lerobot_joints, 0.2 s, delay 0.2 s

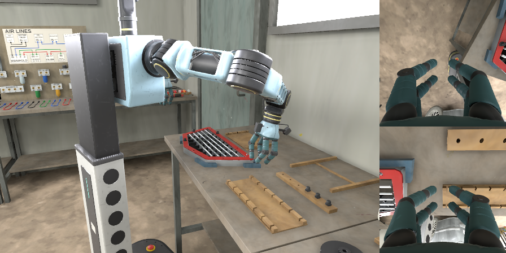R joints 41 86 -64 109 -90 80 -48, 327 -391 79, -24 10 -97, -34 -94 -2, 22, tips 18 -19 131, 19 19 131, -19 19 131, -19 -19 131. L joints 79 79 -86 120 -95 85 -49, 398 321 163, 0 0 -100, 0 -100 0, 20, tips 19 18 131, 19 -18 131, -19 -18 131, -19 18 131. Torso joints 738. Base. Camera -405 -937 467, 59 76 -29, 79 -62 -2
{"right_j1.pos": 41.2, "right_j2.pos": 85.9, "right_j3.pos": -63.7, "right_j4.pos": 109.5, "right_j5.pos": -89.5, "right_j6.pos": 80.4, "right_j7.pos": -48.4, "right_grip.pos": 19, "right_thumb_x.pos": 18.3, "right_thumb_y.pos": -18.8, "right_thumb_z.pos": 131.1, "right_index_x.pos": 18.6, "right_index_y.pos": 19.1, "right_index_z.pos": 130.8, "right_middle_x.pos": -18.6, "right_middle_y.pos": 19.1, "right_middle_z.pos": 131.0, "right_ring_x.pos": -18.6, "right_ring_y.pos": -18.9, "right_ring_z.pos": 130.6, "left_j1.pos": 79.2, "left_j2.pos": 78.8, "left_j3.pos": -86.4, "left_j4.pos": 119.7, "left_j5.pos": -95.2, "left_j6.pos": 85.0, "left_j7.pos": -49.0, "left_grip.pos": 18, "left_thumb_x.pos": 18.5, "left_thumb_y.pos": 18.5, "left_thumb_z.pos": 131.2, "left_index_x.pos": 18.6, "left_index_y.pos": -18.0, "left_index_z.pos": 131.0, "left_middle_x.pos": -18.6, "left_middle_y.pos": -18.3, "left_middle_z.pos": 131.3, "left_ring_x.pos": -18.6, "left_ring_y.pos": 18.4, "left_ring_z.pos": 131.2, "t1.pos": 738.4, "forward.pos": 0.0, "left.pos": 0.0, "turn_left.pos": 0.0}

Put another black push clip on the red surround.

{"right_j1.pos": 40.3, "right_j2.pos": 87.7, "right_j3.pos": -62.5, "right_j4.pos": 89.8, "right_j5.pos": -85.7, "right_j6.pos": 81.5, "right_j7.pos": -69.8, "right_grip.pos": 20, "right_thumb_x.pos": 18.3, "right_thumb_y.pos": -19.2, "right_thumb_z.pos": 130.4, "right_index_x.pos": 18.6, "right_index_y.pos": 19.2, "right_index_z.pos": 130.8, "right_middle_x.pos": -18.6, "right_middle_y.pos": 19.4, "right_middle_z.pos": 130.9, "right_ring_x.pos": -18.6, "right_ring_y.pos": -19.0, "right_ring_z.pos": 130.6, "left_j1.pos": 79.2, "left_j2.pos": 78.8, "left_j3.pos": -86.4, "left_j4.pos": 119.7, "left_j5.pos": -95.2, "left_j6.pos": 85.0, "left_j7.pos": -48.9, "left_grip.pos": 18, "left_thumb_x.pos": 18.5, "left_thumb_y.pos": 18.7, "left_thumb_z.pos": 131.3, "left_index_x.pos": 18.6, "left_index_y.pos": -18.6, "left_index_z.pos": 131.0, "left_middle_x.pos": -18.6, "left_middle_y.pos": -18.2, "left_middle_z.pos": 131.3, "left_ring_x.pos": -18.6, "left_ring_y.pos": 18.9, "left_ring_z.pos": 131.0, "t1.pos": 738.4, "forward.pos": 0.0, "left.pos": 0.0, "turn_left.pos": 0.0}
